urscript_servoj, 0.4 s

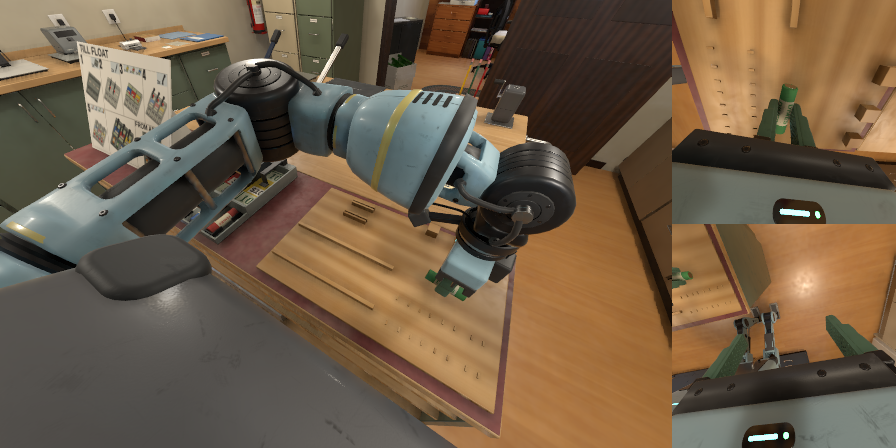R joints 25 127 36 126 137 -89 49, 322 -288 257, 0 0 -100, 0 -100 0, 110. L joints 127 10 -95 98 -83 85 171, 438 -27 50, 0 0 -100, 99 -13 0, 18. Torso joints 384. Base. Head 32 49. Camera 189 41 404, 56 35 -75, 52 -85 0
servoj([0.4345, 2.2118, 0.6370, 2.1990, 2.3904, -1.5621, 0.8619]) # right
rq_move(0) # right
servoj([2.2144, 0.1660, -1.6597, 1.7183, -1.4436, 1.4895, 2.9823]) # left
rq_move(213) # left
set_torso([0.384])
set_base([0.000, 0.000, 0.0000])
set_head([0.5511, 0.8505])

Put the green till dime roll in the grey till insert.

servoj([2.2387, 0.3050, -1.6314, 1.8519, -1.4245, 1.5192, 2.8624]) # left
rq_move(254) # left
set_head([0.5490, 0.8503])
